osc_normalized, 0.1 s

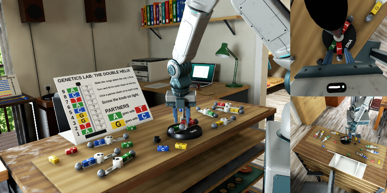R 471 -108 83, 6 -25 -97, -98 -22 0, 36. Camera 182 803 401, 43 -88 -22, -90 -43 -6

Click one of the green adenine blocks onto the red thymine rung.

[0.069, 0.029, 0.051, -0.013, -0.005, 0.121, 0.34]
